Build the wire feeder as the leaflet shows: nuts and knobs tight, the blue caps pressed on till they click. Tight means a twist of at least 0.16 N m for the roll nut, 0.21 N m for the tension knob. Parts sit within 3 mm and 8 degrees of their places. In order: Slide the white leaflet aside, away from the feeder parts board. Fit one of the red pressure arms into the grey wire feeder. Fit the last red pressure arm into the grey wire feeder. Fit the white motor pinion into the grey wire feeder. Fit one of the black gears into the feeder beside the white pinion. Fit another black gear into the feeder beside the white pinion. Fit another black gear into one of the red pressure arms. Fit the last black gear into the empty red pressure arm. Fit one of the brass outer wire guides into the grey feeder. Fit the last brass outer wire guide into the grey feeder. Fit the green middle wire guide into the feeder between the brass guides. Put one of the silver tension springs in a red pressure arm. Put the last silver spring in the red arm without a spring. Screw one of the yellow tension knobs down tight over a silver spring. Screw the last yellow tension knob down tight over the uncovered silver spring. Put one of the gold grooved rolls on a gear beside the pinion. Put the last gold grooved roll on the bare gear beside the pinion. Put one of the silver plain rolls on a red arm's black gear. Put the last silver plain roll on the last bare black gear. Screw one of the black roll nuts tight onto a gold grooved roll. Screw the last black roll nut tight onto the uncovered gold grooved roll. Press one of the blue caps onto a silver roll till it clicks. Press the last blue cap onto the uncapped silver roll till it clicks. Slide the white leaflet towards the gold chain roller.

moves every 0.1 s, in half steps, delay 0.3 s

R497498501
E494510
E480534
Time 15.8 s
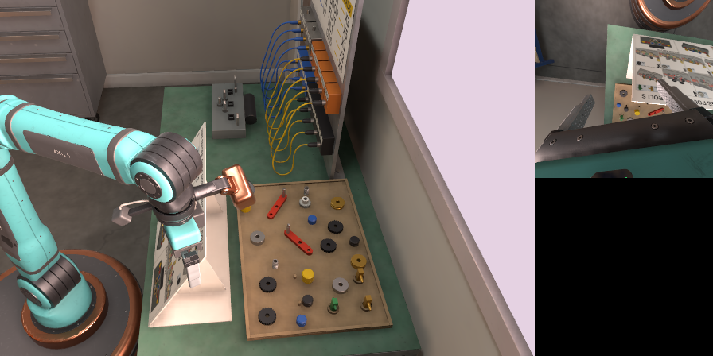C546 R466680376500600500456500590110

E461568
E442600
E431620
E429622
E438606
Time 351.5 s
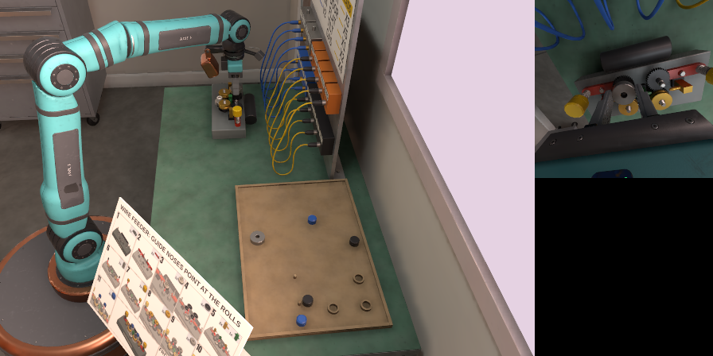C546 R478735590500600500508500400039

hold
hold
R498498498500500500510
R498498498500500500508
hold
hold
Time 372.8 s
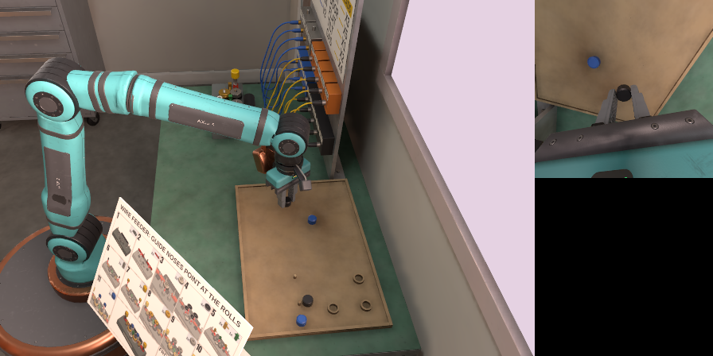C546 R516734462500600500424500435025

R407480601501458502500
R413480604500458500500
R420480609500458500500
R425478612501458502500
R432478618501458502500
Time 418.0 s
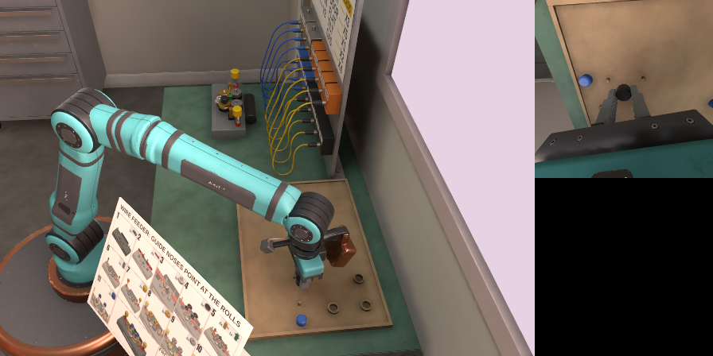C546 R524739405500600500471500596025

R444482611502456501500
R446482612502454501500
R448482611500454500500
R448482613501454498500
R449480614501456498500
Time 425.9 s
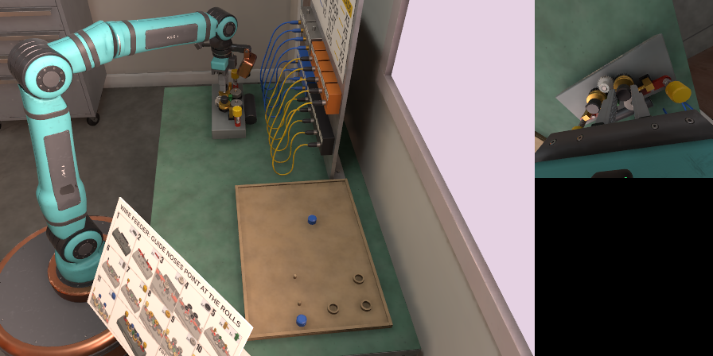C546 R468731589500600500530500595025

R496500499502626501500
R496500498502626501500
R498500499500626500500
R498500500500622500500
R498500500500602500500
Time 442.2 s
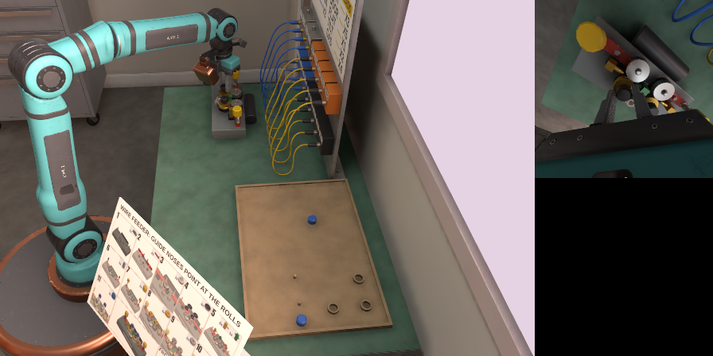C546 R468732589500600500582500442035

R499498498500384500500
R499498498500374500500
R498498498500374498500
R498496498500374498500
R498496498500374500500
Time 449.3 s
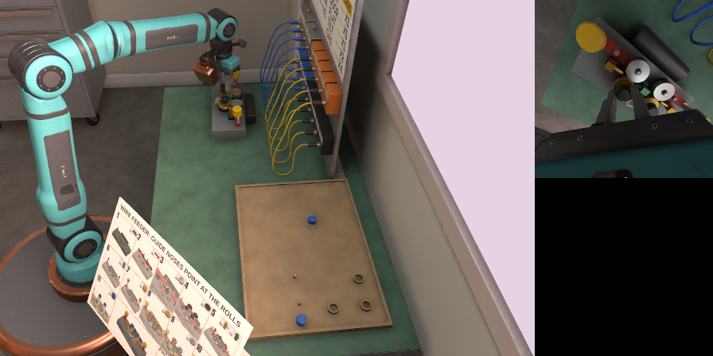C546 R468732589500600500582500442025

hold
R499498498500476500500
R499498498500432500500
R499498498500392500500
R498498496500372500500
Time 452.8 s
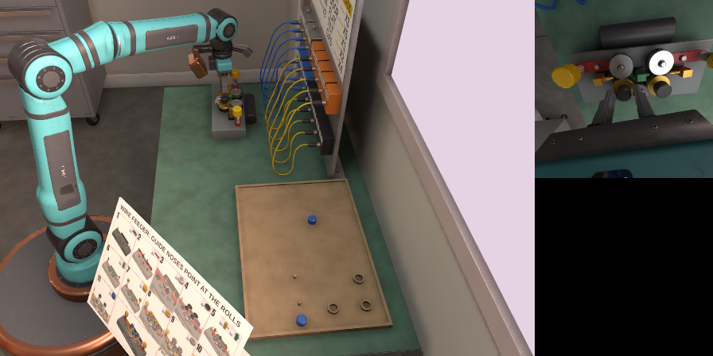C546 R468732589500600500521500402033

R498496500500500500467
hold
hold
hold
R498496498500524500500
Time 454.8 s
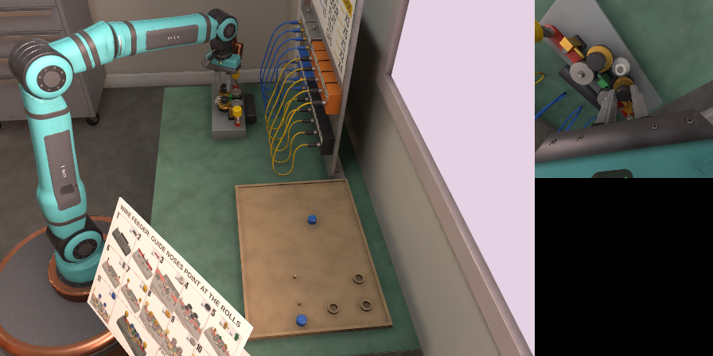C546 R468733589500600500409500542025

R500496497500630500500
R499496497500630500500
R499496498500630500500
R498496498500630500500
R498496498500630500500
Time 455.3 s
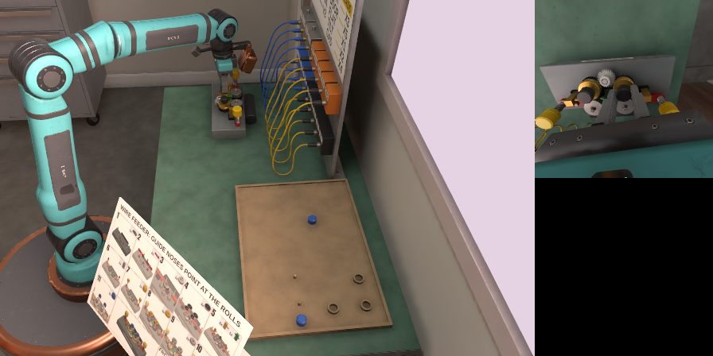C546 R468733589500600500486500599025

R499496498500628500500
R499496498500628500500
R499496499500630500500
R498496499500624500500
R499496497500612500500
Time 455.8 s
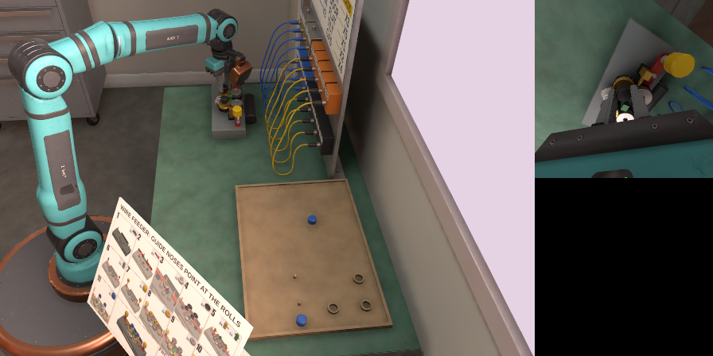C546 R468733589500600500575500566025

R499494498500594500500
R498496498500576500500
R498496498500552500500
R498496498500528500500
hold
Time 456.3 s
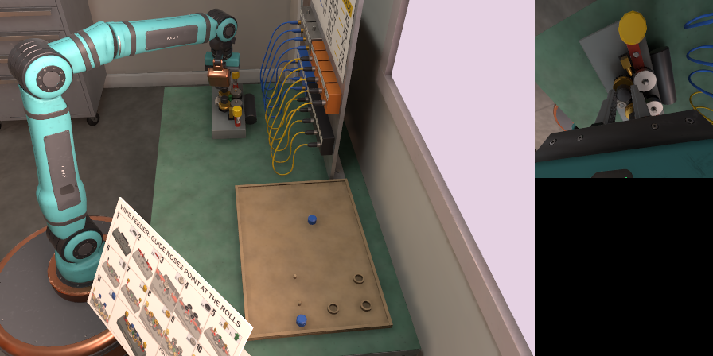C546 R468733589500600500599500487026

hold
hold
R499496498500502500510
R499496498500502500508
hold
hold
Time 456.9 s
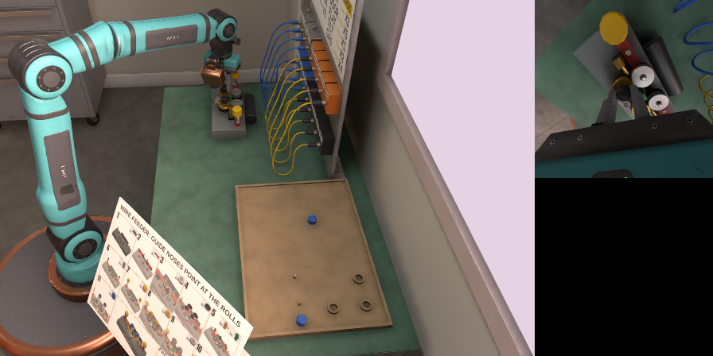C546 R468733589501600500596499471025

R499496498
R497480499
R499460496
R500440487
R506436471500498500503
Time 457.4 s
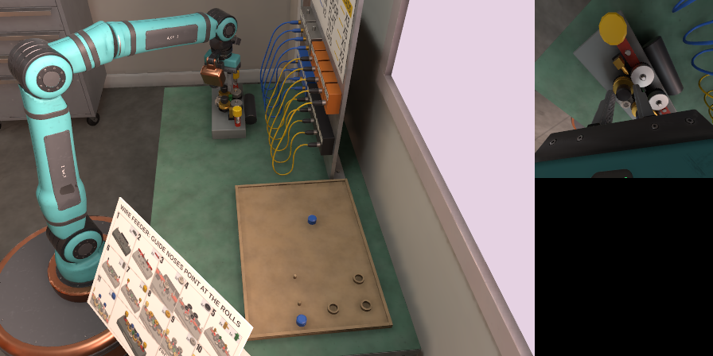C546 R468732589500600500596499470033

R516448438500494500500
R525468404500488500500
R533488380500480500500
R535498370500470500500
R536506370500462500500
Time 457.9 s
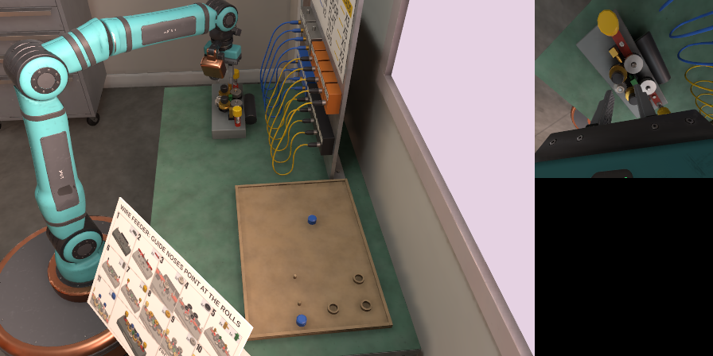C546 R470721582500600500596499472036

R534506369500458500500
R534506369498456500500
R534506368498454498500
R535508366498454498500
R536508366498454498500
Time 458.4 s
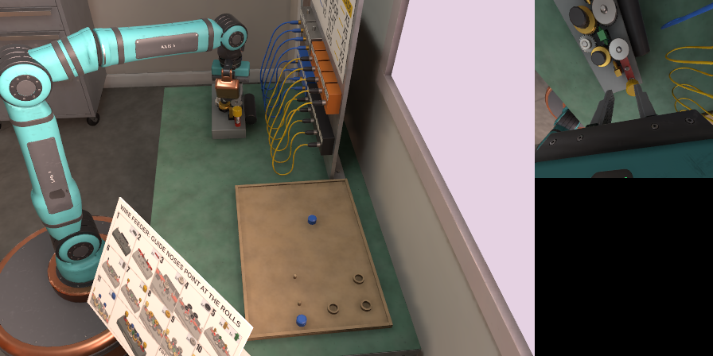C546 R478721555500600501600500497036

R536508368498456500500
R537508369498454500500
R535508368498454499500
R536506368498454499500
R536508369498456499500
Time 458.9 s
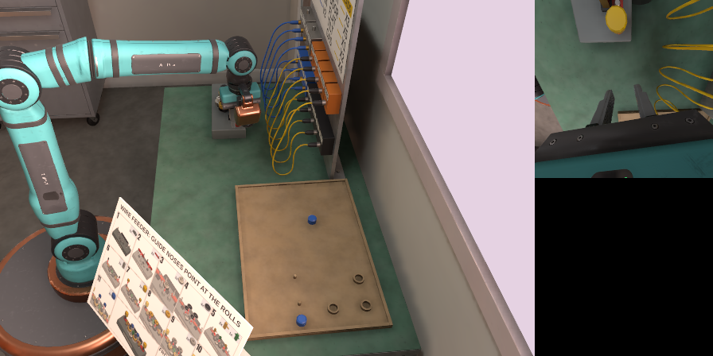C546 R486723526500600501595500531036

R537508370498456499500
R536508369498454499500
R534506369498454499500
R534506369498454499500
R535508369499454499500
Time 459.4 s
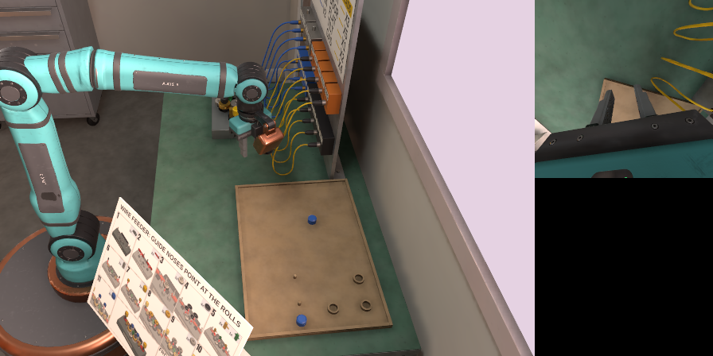C546 R494725497500600501579500562036

R536508369499454499500
R535508369499454498500
R535506369497454499500
R536506369497454499500
R535508370497454499500
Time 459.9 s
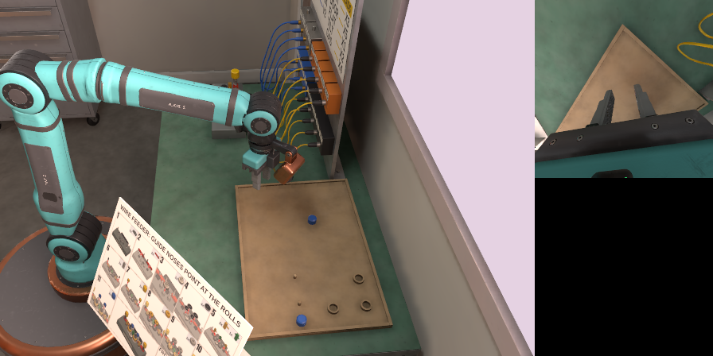C546 R502727468500600501552499585036

R535508370499456498500
R534508370499456498500
R534506370498454499500
R536506370498454500500
R535506370498454500500
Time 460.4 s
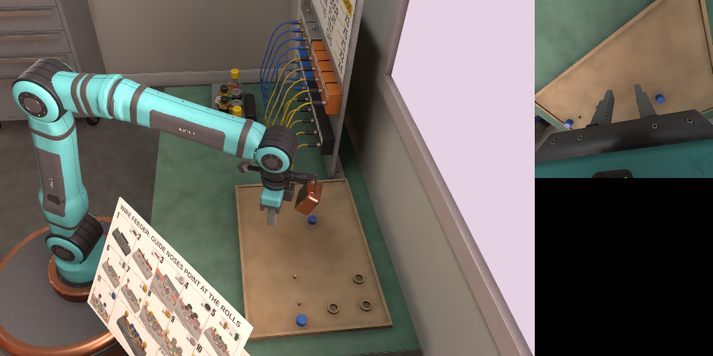C546 R510729440500600501520499598036

R534506371498456500500
R533506371498456500500
R534506373498462500500
R533510374498468500500
R529518388500478500500
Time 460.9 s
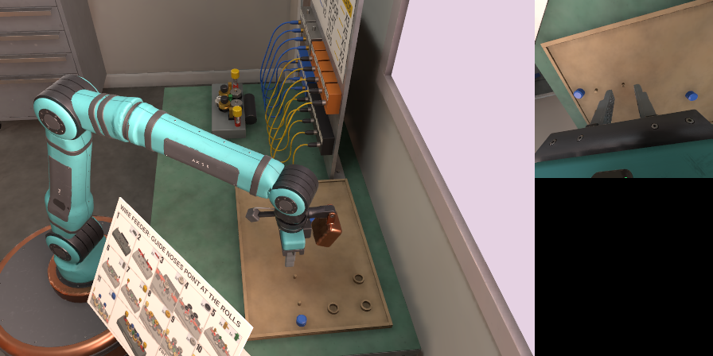C546 R518731411500600501486499599036

R524524405500486500500
R517530436
R509530463498496499500
R501520485
hold
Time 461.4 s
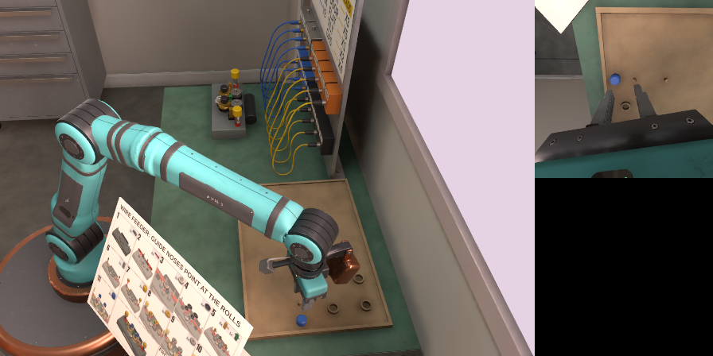C546 R525735386500600501466499594036

R498500499
hold
hold
hold
hold
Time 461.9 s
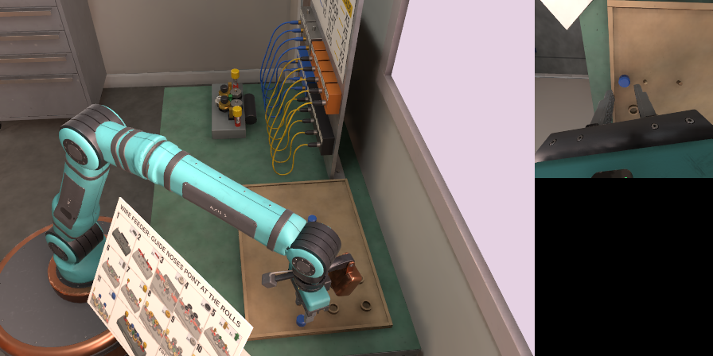C546 R526739382500600500465500594036

R496496505
hold
hold
R497496501
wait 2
R494514500
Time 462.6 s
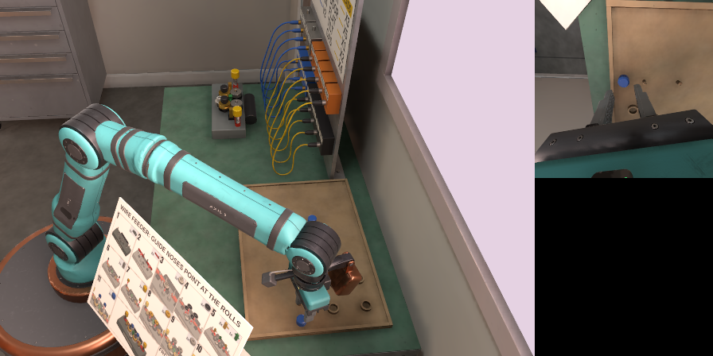C546 R526739383500600500465500594036

R492532499
R492544499
R494544500
R496536500
R497526503
R497512501
R497504501
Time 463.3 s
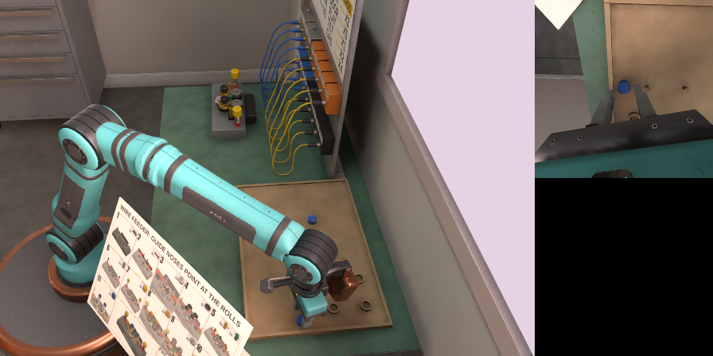C546 R525746382500600500465500594036

hold
R497498501501500498464
hold
R497496501
hold
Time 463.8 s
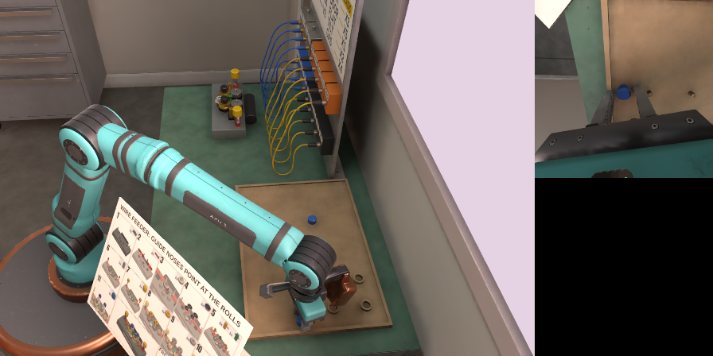C546 R525750382500600500465500594036

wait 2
R497478501
R495458507
R484442530
R471440560499496502500
R459450594499488502500
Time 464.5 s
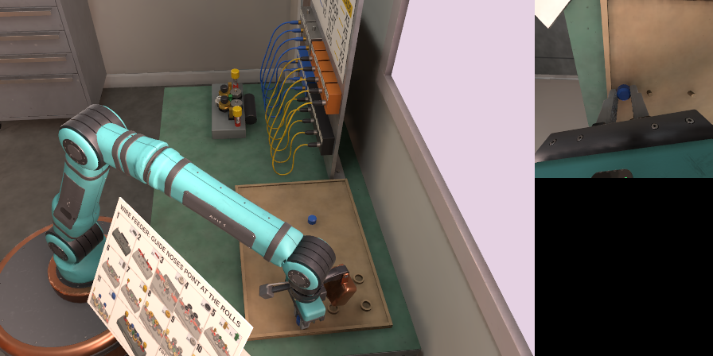C546 R525749383500600500465500594023

R451464614500478500500
R448476624500468500500
R448480626500462500500
R451480628502458501500
R450480628502458501500
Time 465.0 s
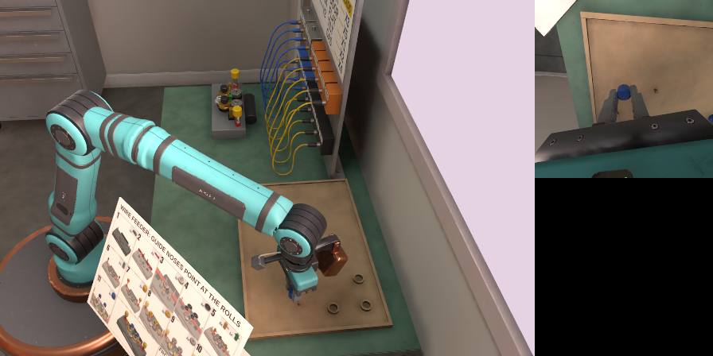C546 R519739397500600500459500591023

R451480629503456499500
R454482631501456498500
R455482631501456499500
R457482631501456501500
R457480631501456502500
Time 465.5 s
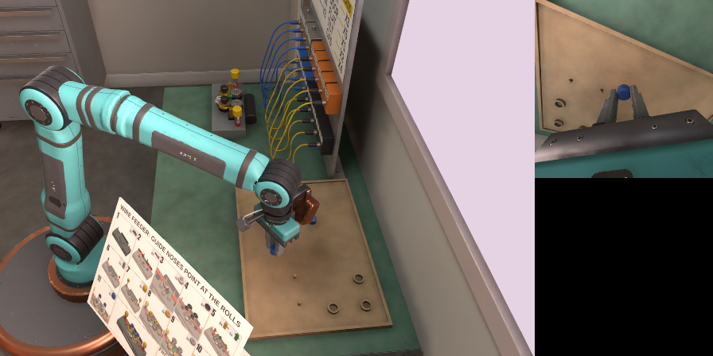C546 R509735424500600499433500575023

R460480631501456502500
R461480632502456499500
R461480633502456499500
R463482634503456501500
R464480634503456501500
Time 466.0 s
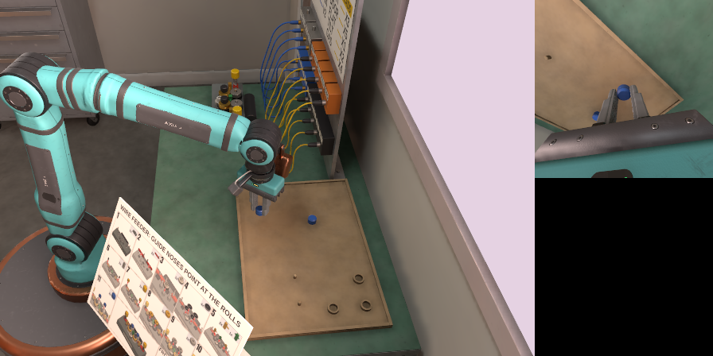C546 R500731453500600499412500548023

R468482633503456501500
R468480635502456500500
R470482635502456500500
R471482635502456500500
R472480635502456500500
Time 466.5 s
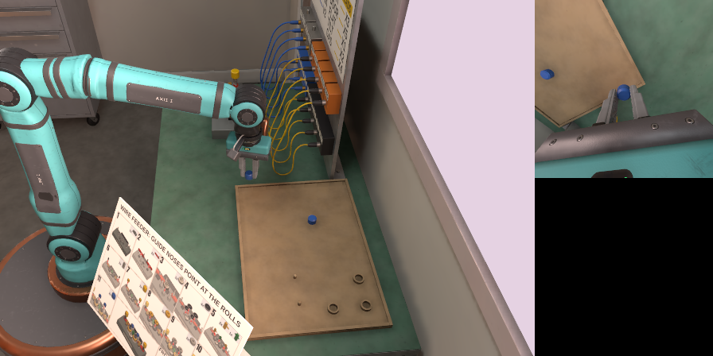C546 R492728482500600499401500516023

R475480637502456500500
R475480636502454500500
R478482636502454500500
R480482637502456500500
R480482637502456501500
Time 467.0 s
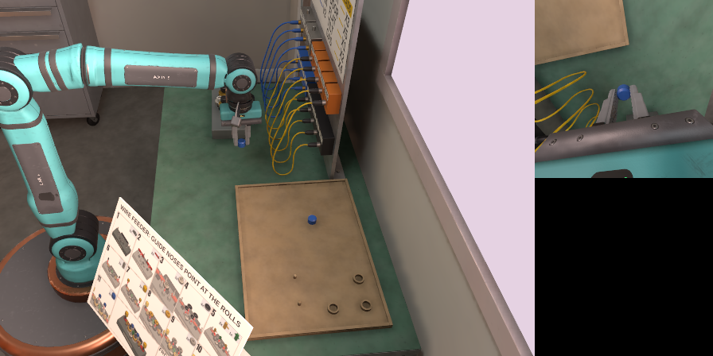C546 R486724512500600499402500483023

R481482637502456501500
R482482638502456501500
R485482639502456501500
R488482638502456501500
R488482637502460501500
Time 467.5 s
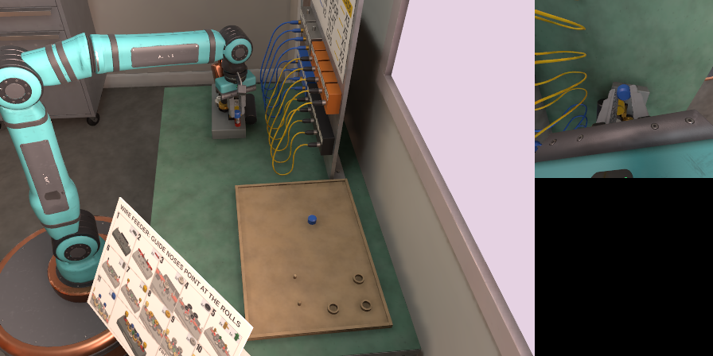C546 R481721542500600499413500450023

R489484637502464501500
R491492632500474500500
R493504617501482499500
R496528586
R498548552503496500500
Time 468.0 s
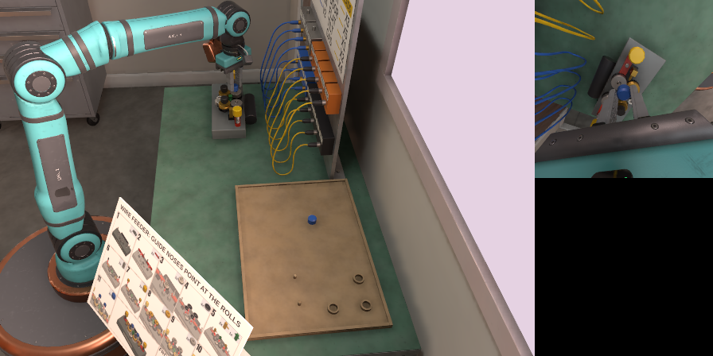C546 R478717572500600499433499426023

R500554523
R499546506
R500526500
R499512498
hold
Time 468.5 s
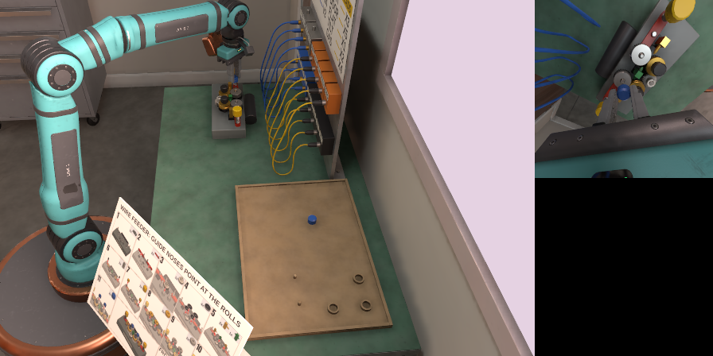C546 R477724590500600500439500421023

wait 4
R500498497
R501498494
hold
hold
hold
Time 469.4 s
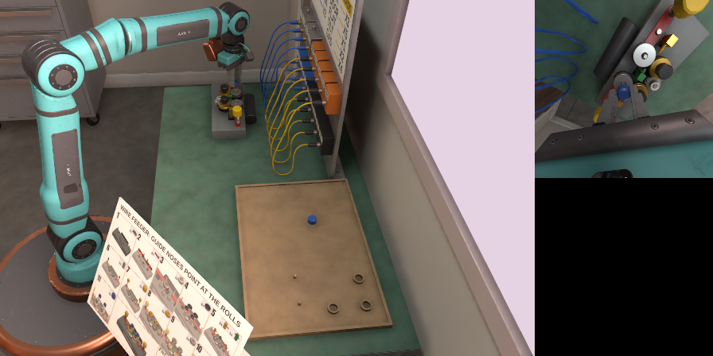C546 R477728590500600500439500421023

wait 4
R502506499
R503514500
R503520500
R500520500
R499520498
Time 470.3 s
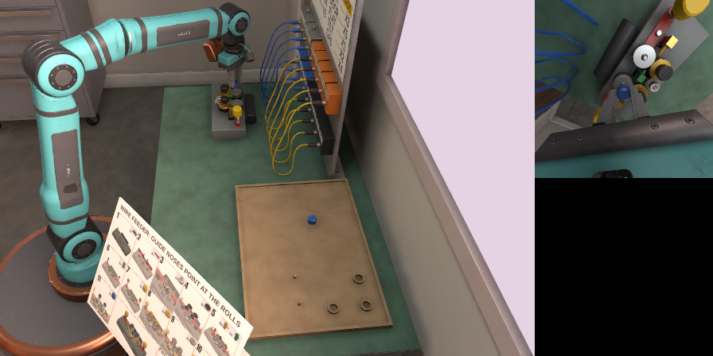C546 R478728589500600500439500421023

R498520497
R499522498
R499518498
R499518498
hold
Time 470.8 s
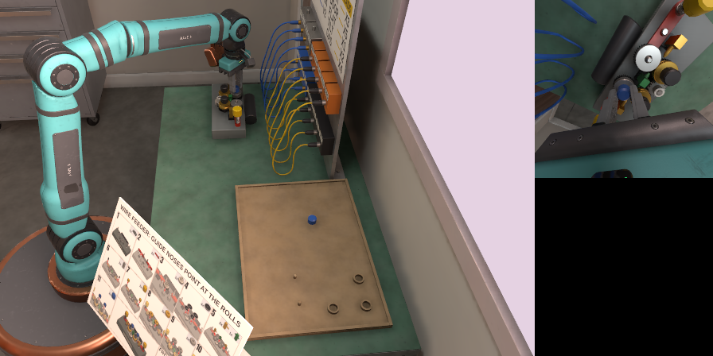C546 R478733590500600500439500421023

hold
hold
hold
R499504498
R499494498
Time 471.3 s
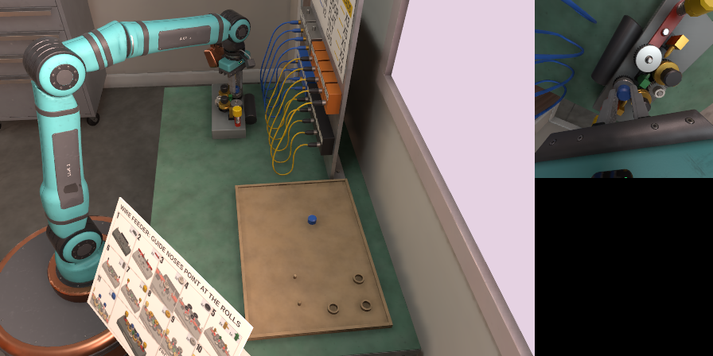C546 R478734590500600500439501420023

R499492498
hold
hold
R499492498500500500510
R499492498500500500508
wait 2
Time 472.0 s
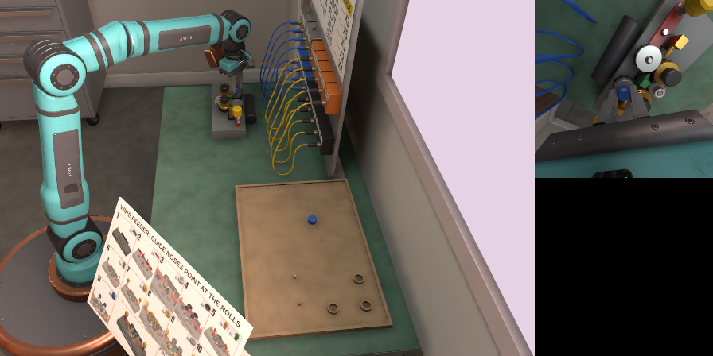C546 R478734590500600500439500420023

R499496498
R499480498
R499460496
R502442483
R506438465500500500505
